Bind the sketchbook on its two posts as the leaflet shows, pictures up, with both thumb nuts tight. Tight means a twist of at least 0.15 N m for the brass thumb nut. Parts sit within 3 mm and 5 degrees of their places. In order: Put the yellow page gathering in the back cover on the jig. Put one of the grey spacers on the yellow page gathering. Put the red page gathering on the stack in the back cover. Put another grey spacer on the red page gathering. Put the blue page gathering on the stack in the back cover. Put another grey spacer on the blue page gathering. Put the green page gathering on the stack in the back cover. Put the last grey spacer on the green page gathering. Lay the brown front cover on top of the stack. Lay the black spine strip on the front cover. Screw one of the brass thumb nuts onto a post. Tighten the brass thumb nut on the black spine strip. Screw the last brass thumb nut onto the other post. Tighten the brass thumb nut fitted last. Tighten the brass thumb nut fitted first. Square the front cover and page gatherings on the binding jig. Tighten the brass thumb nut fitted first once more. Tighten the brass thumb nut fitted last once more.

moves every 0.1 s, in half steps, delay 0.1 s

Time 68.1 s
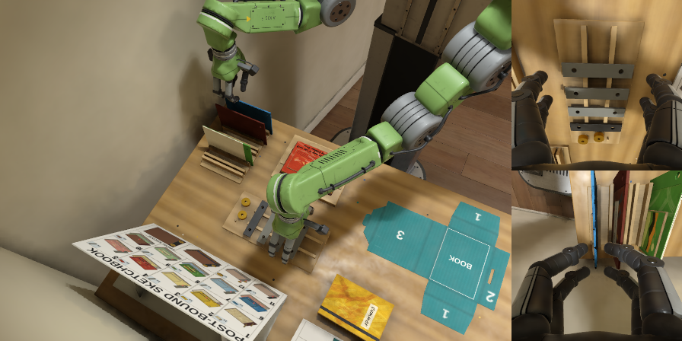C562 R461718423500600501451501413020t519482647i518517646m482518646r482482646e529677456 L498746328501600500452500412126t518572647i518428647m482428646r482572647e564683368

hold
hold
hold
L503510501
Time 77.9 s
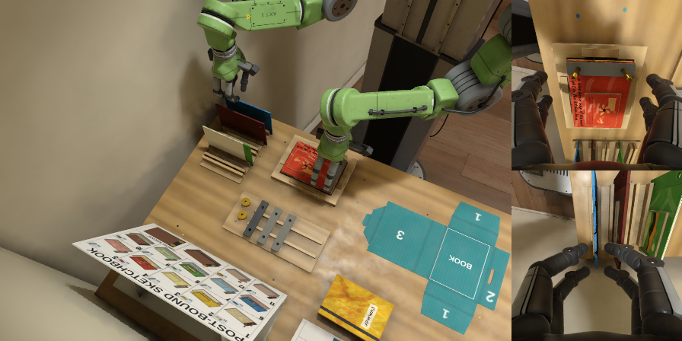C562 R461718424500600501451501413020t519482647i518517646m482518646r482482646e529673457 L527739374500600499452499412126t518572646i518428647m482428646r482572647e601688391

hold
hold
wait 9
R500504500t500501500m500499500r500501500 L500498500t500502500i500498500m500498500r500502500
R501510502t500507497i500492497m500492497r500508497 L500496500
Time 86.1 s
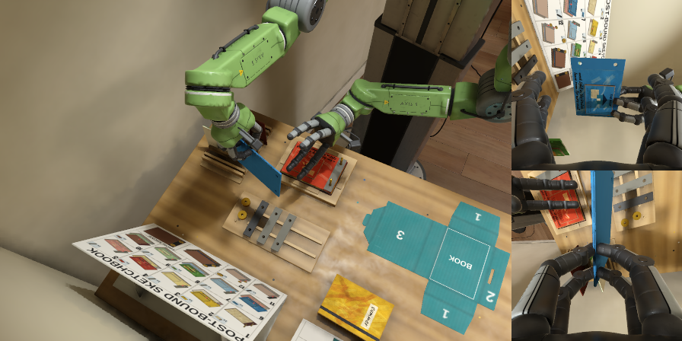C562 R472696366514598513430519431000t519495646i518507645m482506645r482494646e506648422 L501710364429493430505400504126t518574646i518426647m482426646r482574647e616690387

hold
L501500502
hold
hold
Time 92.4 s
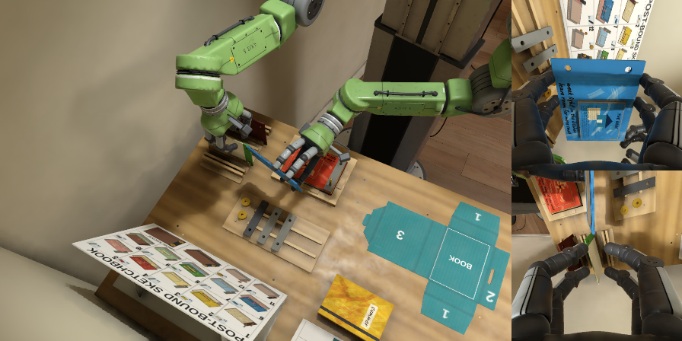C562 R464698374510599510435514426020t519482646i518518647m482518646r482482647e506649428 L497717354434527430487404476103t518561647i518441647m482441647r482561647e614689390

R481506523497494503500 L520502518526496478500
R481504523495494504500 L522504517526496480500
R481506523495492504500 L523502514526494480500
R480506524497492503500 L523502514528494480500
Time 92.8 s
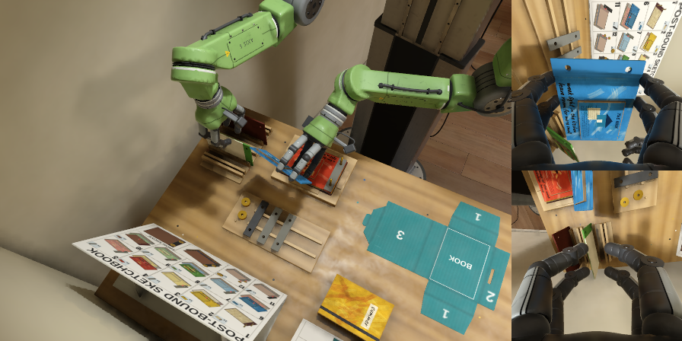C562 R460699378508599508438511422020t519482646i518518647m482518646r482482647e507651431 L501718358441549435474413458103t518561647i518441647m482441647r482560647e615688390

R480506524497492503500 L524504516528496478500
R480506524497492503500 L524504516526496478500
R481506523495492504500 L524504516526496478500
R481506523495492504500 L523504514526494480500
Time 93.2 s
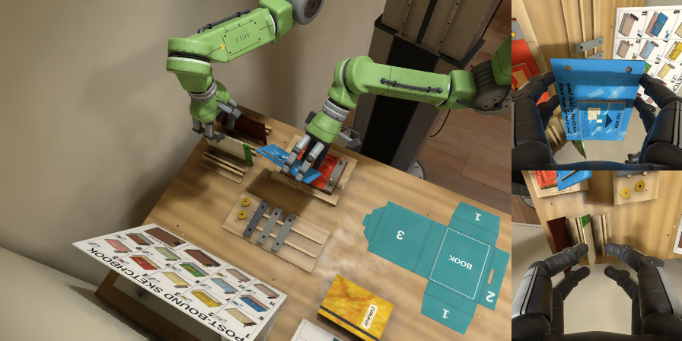C562 R456700383505600506443508418020t519482646i518518647m482518646r482482647e507653434 L506720361452568445463427442103t518561647i518441647m482441647r482560647e613687390

R481504521495494504500 L521504515528494480500
R482506520497494503500 L521506515528496480500
R482506518497492503500 L520506516526496480500
R481508521497492503500 L521506515526496478500
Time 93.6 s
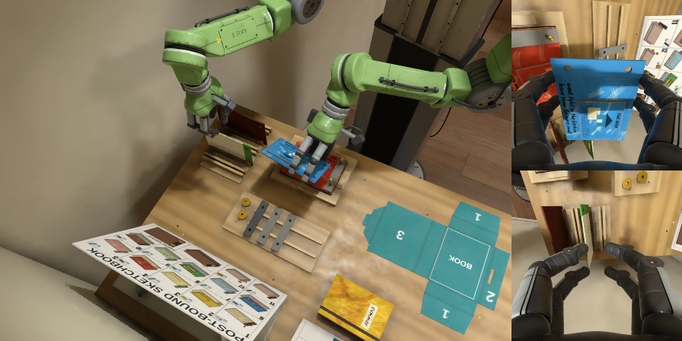C562 R451702387502600503447504415020t519482646i518518647m482518646r482482647e507655436 L511722365464584459457446428103t518561647i518441647m482441647r482560647e608686391

R482510520497494503500 L521506515526496478500
R487514521496496502500 L520506516528496478500
R492520518498498501500 L520506516528494478500
R498524516 L521504515526494480500
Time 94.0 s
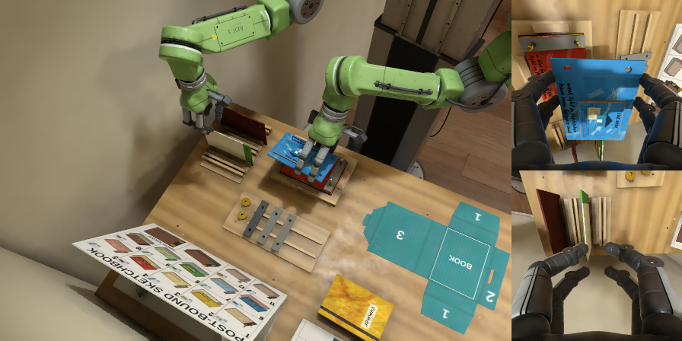C562 R447704390501600501451501413020t519482646i518518647m482518646r482482647e507657438 L515724368478594474452467419103t518561647i518441647m482441647r482560647e603685391

R499528513 L523506514526496480500
R499526513 L523508514526496480500
R499524513 L521514513521496483500
R498522516 L515522511514498488500
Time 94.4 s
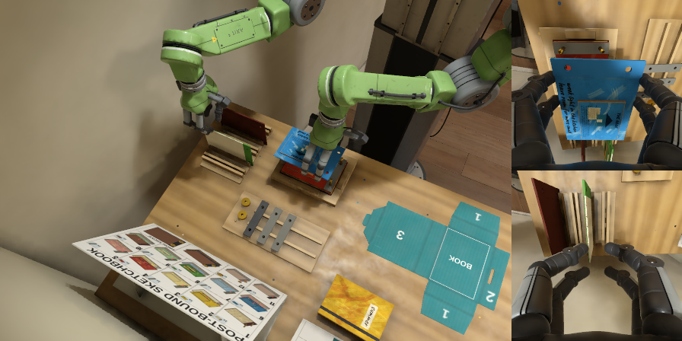C562 R446710393501600501451501413020t519482646i518518647m482518646r482482647e507660440 L520725372492599492452490413103t518561647i518441647m482441647r482560647e598683390

R499524518e506504508 L511532511
R499524518 L510538509504500498500
R498524516 L510540509
R498522512 L508538508
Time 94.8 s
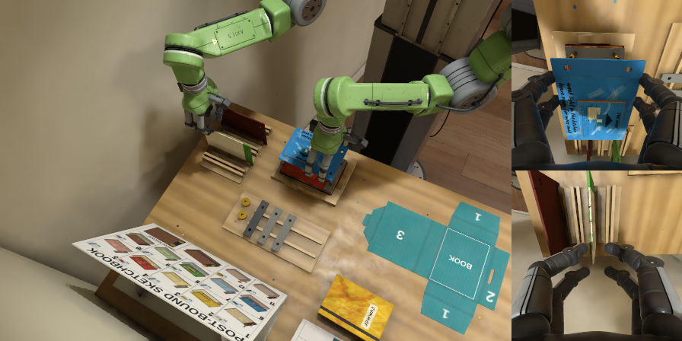C562 R445715397501600501451501413020t519482646i518518647m482518646r482482647e508661442 L522731374498600499452498412103t518561647i518441647m482441647r482560647e597684390

R499516509 L507530506
R500508506 L505518502
R502502504 L503508503
hold
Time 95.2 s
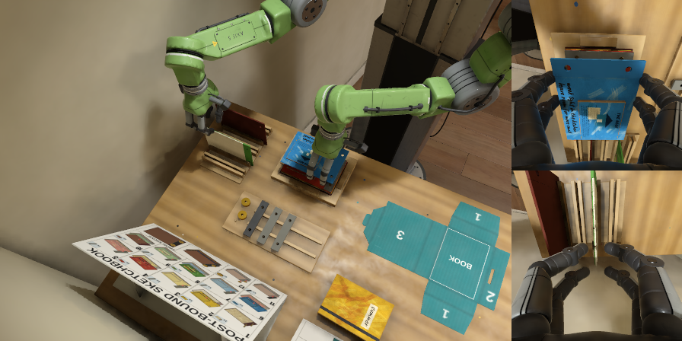C562 R445719398501600501451501413020t519482646i518518647m482518646r482482647e509663442 L523738375498600500452499412103t518561647i518441647m482441647r482560647e599686390

hold
hold
L502500499
L503500497
L503500497501500502500
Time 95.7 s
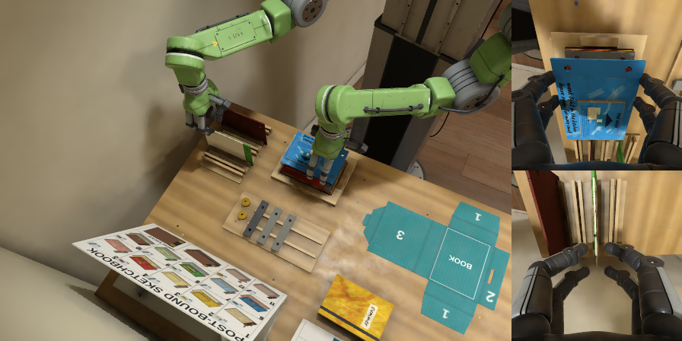C562 R445719399501600500451501413020t519482646i518518647m482518646r482482647e509663443 L523738375498600499452499412103t518561647i518441647m482441647r482560647e599686390

L503500497
L502502499501500502500
L502502499
L502504499
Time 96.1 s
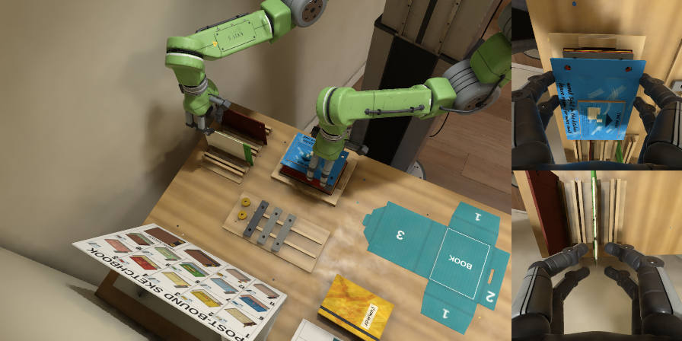C562 R445719398501600500451501413020t519482646i518518647m482518646r482482647e509663443 L523739375497600500452499412103t518561647i518441647m482441647r482560647e600686390

L502506499
L502506499
L502506499
hold
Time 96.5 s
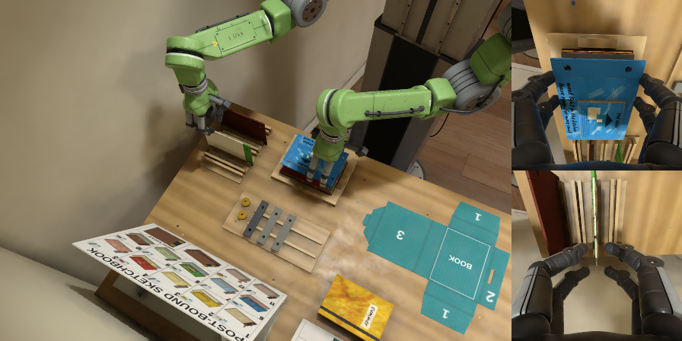C562 R445719398501600500451501413020t519482646i518518647m482518646r482482647e509663443 L523740374497600500452499412103t518561647i518441647m482441647r482560647e600686390

hold
L503500501
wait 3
L502500499
L502504499
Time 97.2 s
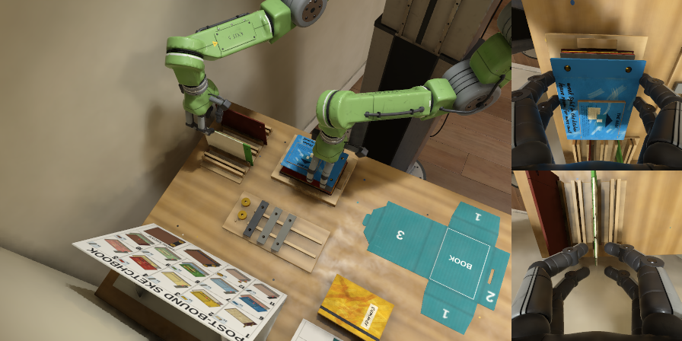C562 R445719399501600500451501413020t519482646i518518647m482518646r482482647e509663443 L523741374497600500452499412103t518561647i518441647m482441647r482560647e600687391

L500508500
L500512500501500502500
L500514500
L502514499
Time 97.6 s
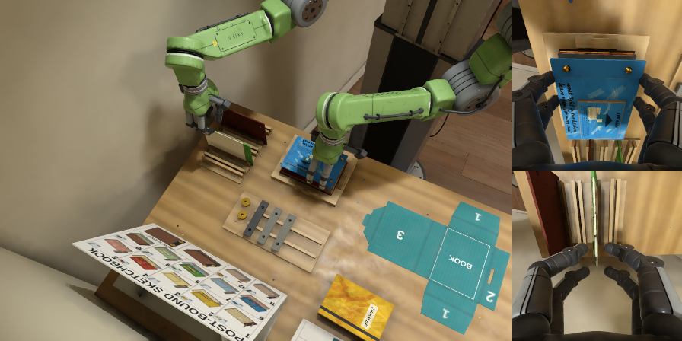C562 R445719399501600500451501413020t519482646i518518647m482518646r482482647e509663443 L523743374497600500452499412103t518560647i518441647m482441647r482560647e600687390

L503516501
L503516501
L503514501
L501506502
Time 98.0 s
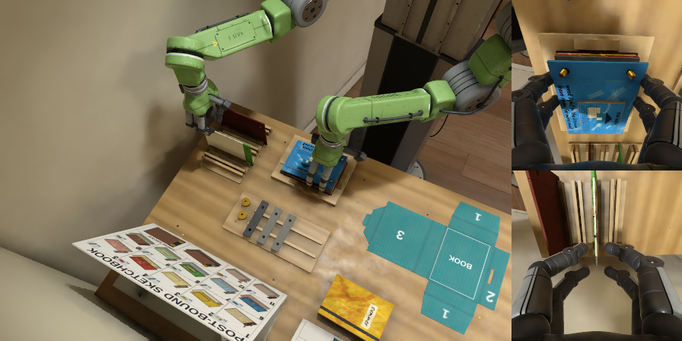C562 R445719398501600501451501413020t519482646i518518647m482518646r482482647e509663442 L523746374497600500452499412102t518560647i518442647m482441647r482560647e600687391

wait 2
Lt500490501i500515501m500517501r500483501
Lt500497501i500505501m500506501r500494501
Lt500501500i500499500m500499500r500501500
Lt500501500i500499500m500499500r500501500
Lt500501500i500498500m500498500r500501500
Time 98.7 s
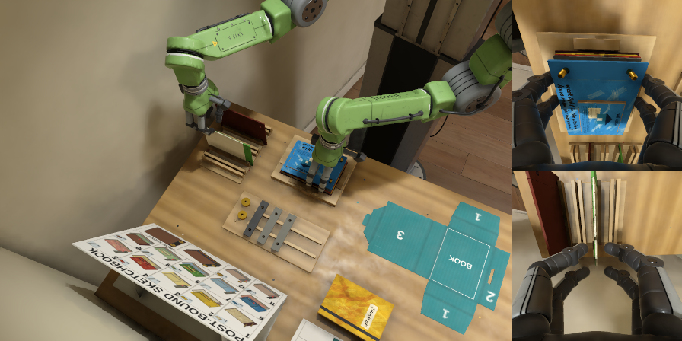C562 R445719398501600501451501413020t519482646i518518647m482518646r482482647e509663443 L523746374496600500452499412106t518562647i518440647m482439647r482562647e600687391

Lt500502500i500498500m500498500r500502500
Lt500506500i500494500m500495500r500506500
Lt500509500i500489500m500490500r500510500
Lr500507500
hold
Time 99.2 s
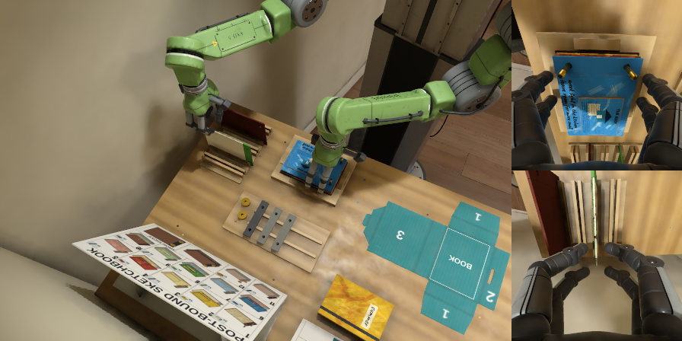C562 R445719398501600500451501413020t519482646i518518647m482518646r482482647e509663443 L523746374496600500452499412120t518569647i518433647m482433647r482569647e600687391

hold
hold
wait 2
L503492501t500499500i500501500m500501500r500499500
L503482501499500498500t500496501i500505502m500506502r500495502
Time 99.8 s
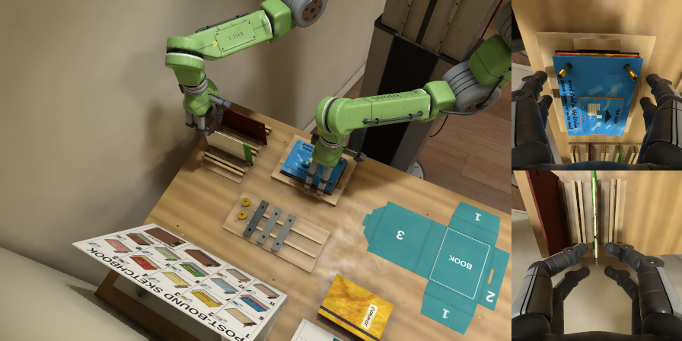C562 R445719398501600500451501413020t519482646i518518647m482518646r482482647e509663443 L523746374496600500452499412126t518572647i518428647m482428647r482572647e600687391

L503464501498500496500t500499500i500501500m500501500r500499500
L499452498498500494500t500497501i500505502m500505502r500495502
L486450482t500501499i500498499m500498499r500501499
L469456463r500502499
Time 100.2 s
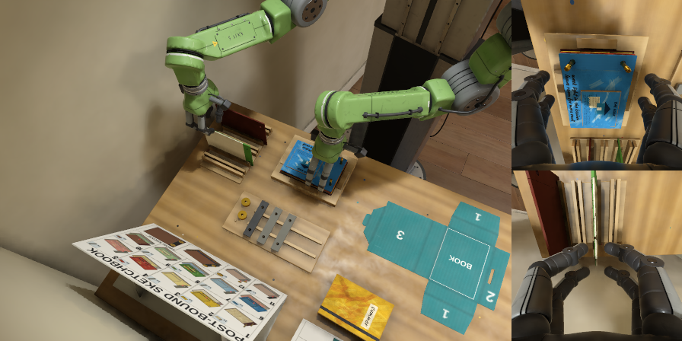C562 R445719398501600501451501413020t519482646i518518647m482518646r482482647e509663443 L523740374498600499452499412123t518570647i518431648m482431648r482569648e599686390

L455470445501500497500
L446486438t500501500
L443494435
L443496435
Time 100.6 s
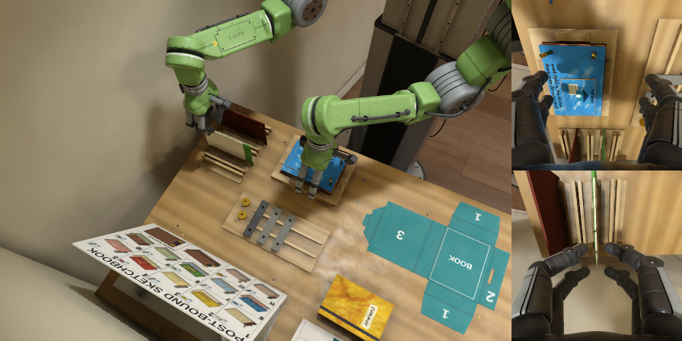C562 R445719399501600500451501413020t519482646i518518647m482518646r482482647e509663442 L515734364500600500452500412126t518571646i518429647m482429647r482571647e587684386

L443494437
L444496439
L449506439
L455520439
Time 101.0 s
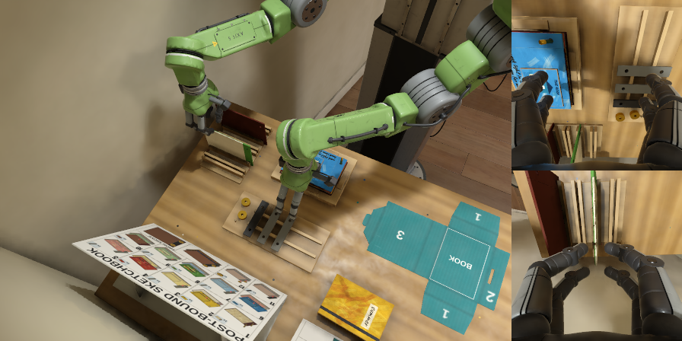C562 R445719398500600500451501413020t519482646i518518647m482518646r482482647e509663443 L503734351501600500452501412126t518571647i518429647m482429647r482571647e573680379

L461536443
L465546447
L469550457
L475544465
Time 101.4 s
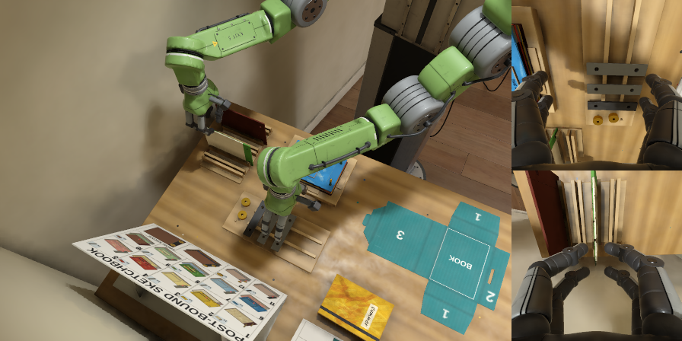C562 R445719398500600500451501413020t519482646i518518647m482518646r482482647e509663443 L494740339501600500452501412126t518571647i518429647m482429647r482571647e563676372

L485532480
L495520493
hold
L503502503
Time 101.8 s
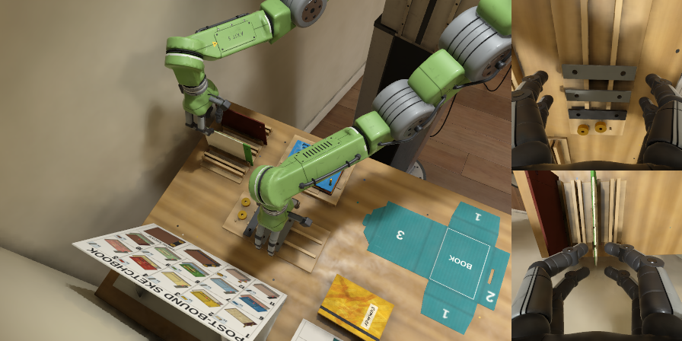C562 R445719398501600501451501413020t519482646i518518647m482518646r482482647e509663443 L489747334501600500452500412126t518571647i518429647m482429647r482571647e557673368

hold
hold
L502510499t500497500i500502500m500503500r500498500
L503522497t500497501i500503501m500504501r500497501
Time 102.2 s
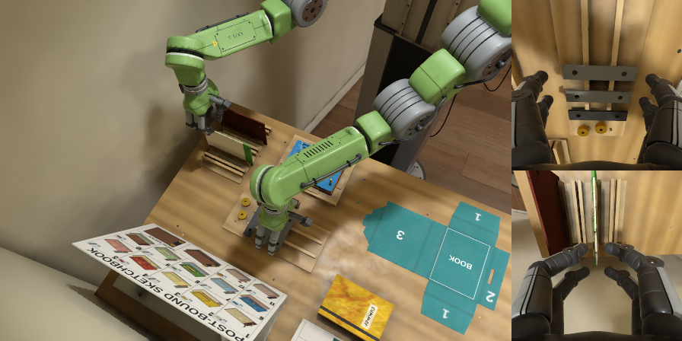C562 R445719399501600500451501413020t519482646i518518647m482518646r482482647e509663443 L490748334500600500452500412126t518571647i518429647m482429647r482571647e558673369

L503526497t500493502i500509503m500510503r500490503
L502522499t500499500i500501500m500501500r500500499
L503512501t500497500i500505501m500506501r500495501
Lt500492501i500512502m500513502r500488502
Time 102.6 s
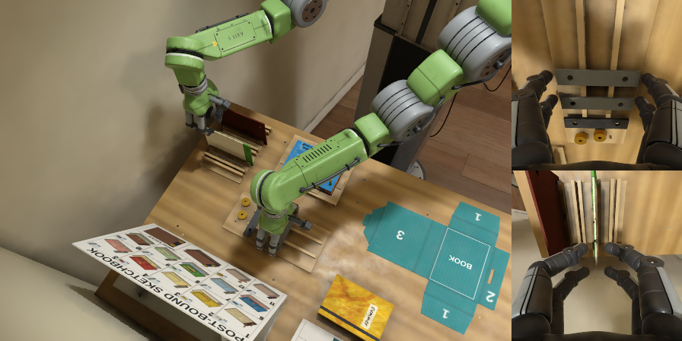C562 R445719398501600501451501413020t519482646i518518647m482518646r482482647e509663443 L489753334500600500452500412115t518566648i518435649m482436648r482565649e557672368

Lt500502499i500497499m500498499r500502499
Lt500499500i500501500m500501500r500497500
Lt500504499i500493498m500494498r500504498
Lt500503499i500496498m500494498r500504498
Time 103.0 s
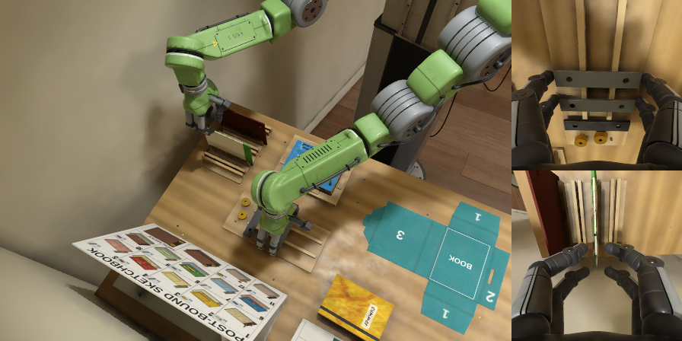C562 R445719399501600500451501413020t519482646i518518647m482518646r482482647e509663443 L490753334500600500452500412112t518565648i518436649m482438648r482563648e557673368

L502500499
hold
L502498499m500499500r500501500
hold
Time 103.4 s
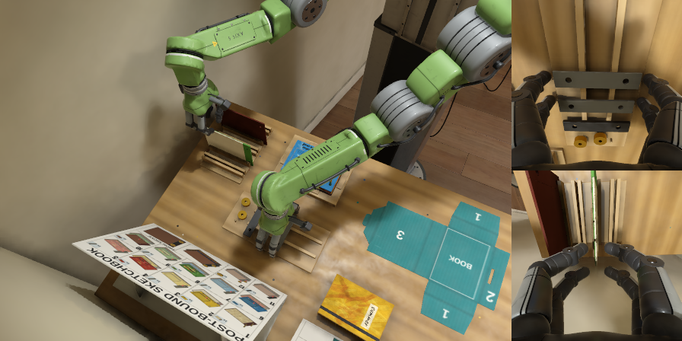C562 R445719398501600500451501413020t519482646i518518647m482518646r482482647e509663443 L490754334500600500452500412118t518567647i518433647m482433646r482567646e557673368

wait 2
Lt500495501i500505501
hold
Lt500495501i500505501
Lt500497500i500504500
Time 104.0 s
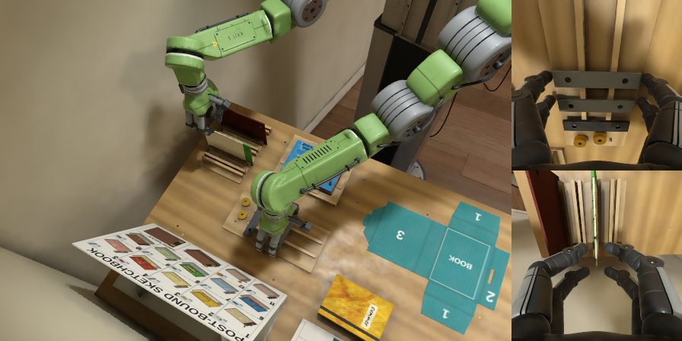C562 R445719399501600500451501413020t519482646i518518647m482518646r482482647e509663443 L489753333500600500452500412112t518564647i518436647m482432647r482568647e557673368

Lt500497500i500504500
Lt500497500i500504500
Lt500496500i500505501
Lt500495501i500507501
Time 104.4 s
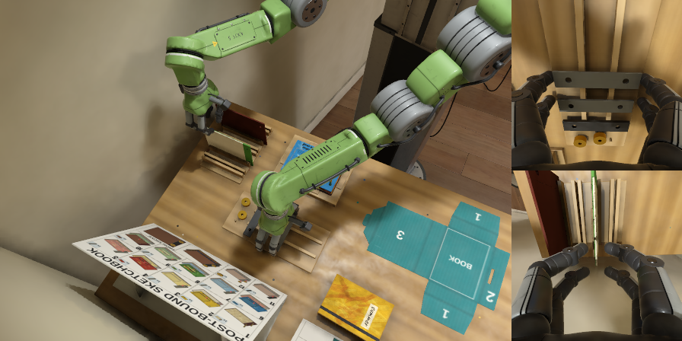C562 R445719399501600500451501413020t519482646i518518647m482518646r482482647e509663443 L489753333500600500452500412106t518561647i518439647m482432647r482568647e557673368

Lt500494501
Lt500493501
Li500506501
Lt501493501
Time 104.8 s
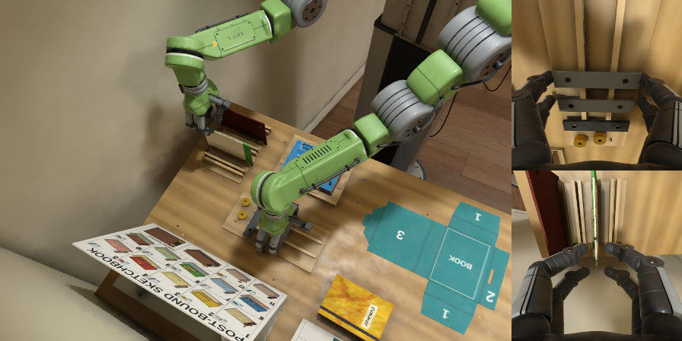C562 R445719399501600500451501413020t519482646i518518647m482518646r482482647e509663443 L489753333500600500452500412105t518560647i518439647m482432647r482568647e557673368

hold
L504496500
L504492498
L502486499
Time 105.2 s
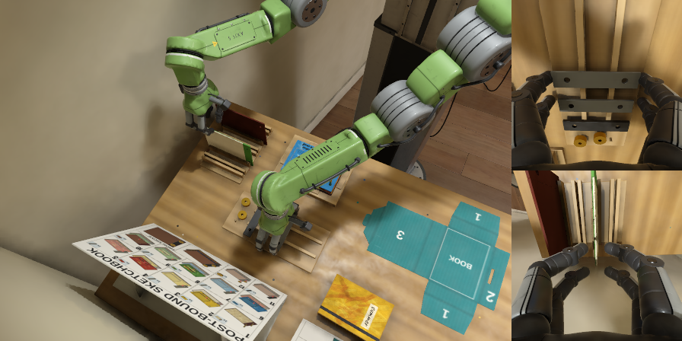C562 R445719399501600500451501413020t519482646i518518647m482518646r482482647e509663443 L490753333500600500452500412104t519559648i518438647m482432647r482568647e557673368

L501480502
L506466508
L512452514
L523442523
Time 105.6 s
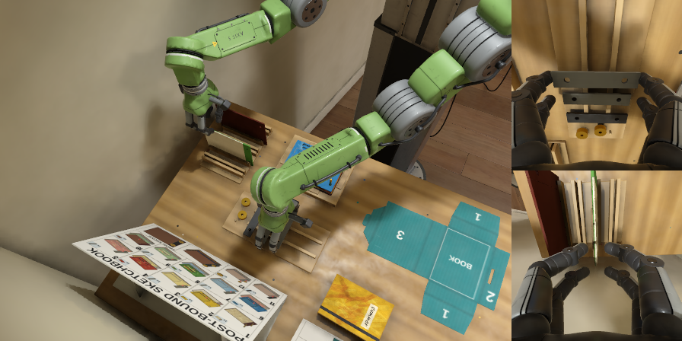C562 R445719398501600501451501413020t519482646i518518647m482518646r482482647e509663443 L490748334500600499452499412104t519559648i518438647m482432647r482568647e558673368

L533440532
L547446545
L558458556
L564474565
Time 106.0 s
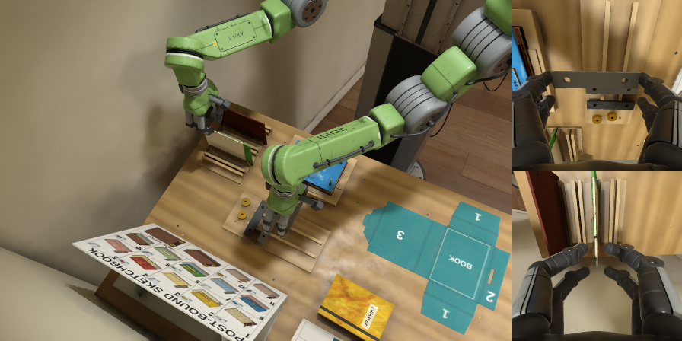C562 R445719399501600500451501413020t519482646i518518647m482518646r482482647e509663443 L497736341499600499452499412104t519559648i518438647m482433647r482568647e566677373

L564488565
L565500564
L565506562
L565506562
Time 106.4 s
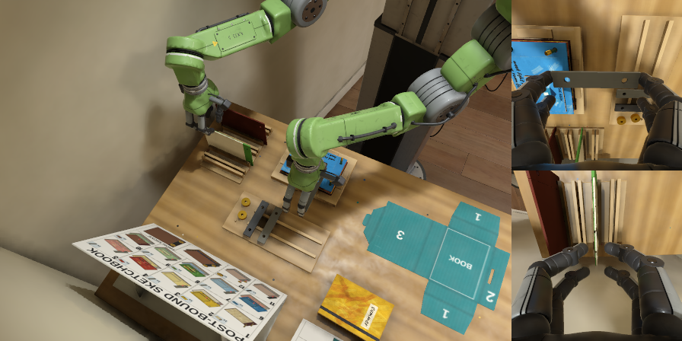C562 R445719399501600500451501413020t519482646i518518647m482518646r482482647e509663443 L510734354499600499452499412104t519559648i518438647m482433647r482568647e579682382

L563504563
L564504565
L559504560
L542512543
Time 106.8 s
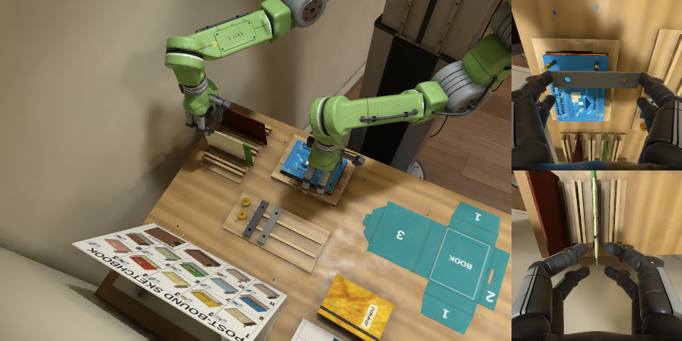C562 R445719399501600501451501413020t519482646i518518647m482518646r482482647e509663443 L522735367499600499452499412104t519559648i518438647m482433647r482568647e593685388

L522518526
L508518514
L505510507
L503504503
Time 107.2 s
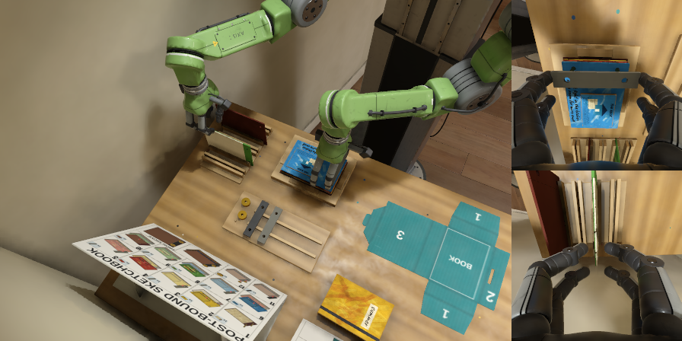C562 R445719398501600501451501413020t519482646i518518647m482518646r482482647e509663442 L526738372500600499452499412104t519559648i518438647m482433647r482568647e600686390

hold
hold
hold
hold
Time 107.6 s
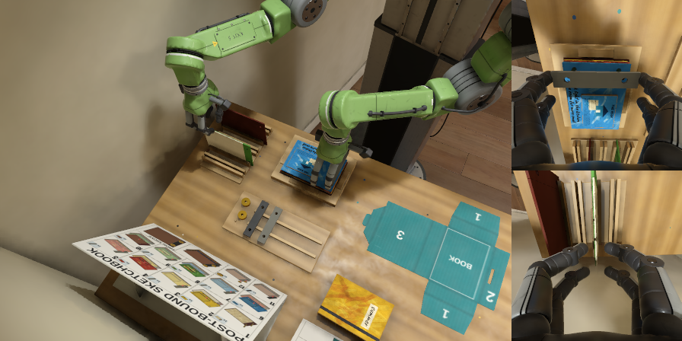C562 R445719398501600500451501413020t519482646i518518647m482518646r482482647e509663443 L526738372500600500452500412104t519559648i518438647m482433647r482568647e600686391

L503500501
L503502501500502500500
L503504501
L503504501
L503504501
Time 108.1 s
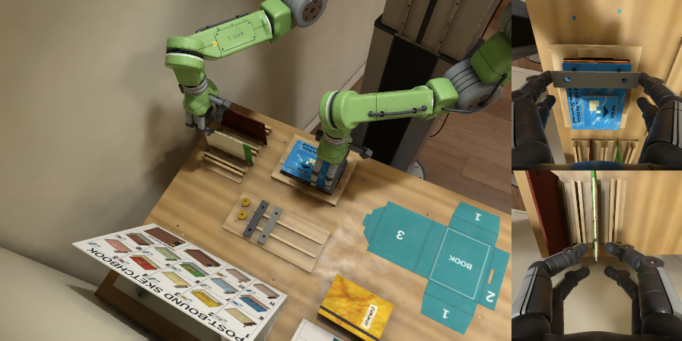C562 R445719398501600501451501413020t519482646i518518647m482518646r482482647e509663442 L526739372500600500451500413104t519559648i518438647m482433647r482568647e600686391

L503506501
L503506501
L503506501
L503504501
